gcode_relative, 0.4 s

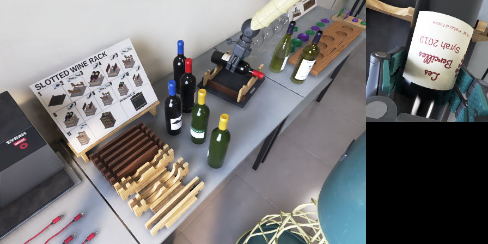R 806 -486 896, 19 2 -98, 13 -99 0, 73. Base. Camera 276 491 1708, 43 -46 -77, -73 -68 0

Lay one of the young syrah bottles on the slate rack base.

G91 G1 X0.9 Y-1.6 Z-10.9 A0.0 B-0.1 C0.0 S63.3
